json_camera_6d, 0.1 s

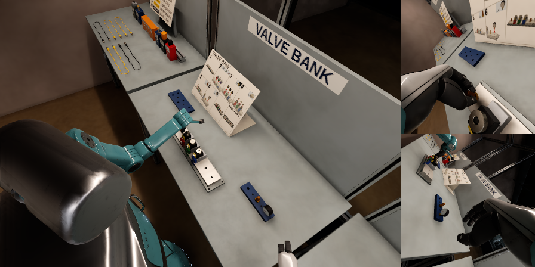R 273 396 711, 34 19 92, 1 -98 20, 30, tips 15 24 125, 24 69 125, 6 69 125. L -96 -27 1165, 0 61 79, 33 75 -58, 8, tips 15 -34 124, 24 -55 125, 6 -59 126. Base. Camera 977, 0 -61 -79
{"right": {"position": [0.273, 0.396, 0.711], "rotation": [-0.939, 0.061, 0.338, 0.009, -0.979, 0.203], "gripper": 0.030, "thumb": [0.015, 0.024, 0.125], "index": [0.024, 0.069, 0.125], "middle": [0.006, 0.069, 0.125]}, "left": {"position": [-0.096, -0.027, 1.165], "rotation": [0.942, -0.264, 0.206, 0.335, 0.746, -0.576], "gripper": 0.008, "thumb": [0.015, -0.034, 0.124], "index": [0.024, -0.055, 0.125], "middle": [0.006, -0.059, 0.126]}, "base": [0.000, 0.000, 0.000]}

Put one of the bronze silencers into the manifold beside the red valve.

{"right": {"position": [0.273, 0.396, 0.711], "rotation": [-0.939, 0.061, 0.338, 0.009, -0.979, 0.203], "gripper": 0.030, "thumb": [0.015, 0.024, 0.124], "index": [0.024, 0.069, 0.126], "middle": [0.006, 0.069, 0.125]}, "left": {"position": [-0.096, -0.027, 1.165], "rotation": [0.942, -0.264, 0.206, 0.335, 0.748, -0.574], "gripper": 0.000, "thumb": [0.017, -0.047, 0.120], "index": [0.023, -0.050, 0.124], "middle": [0.006, -0.050, 0.122]}, "base": [0.000, 0.000, 0.000]}
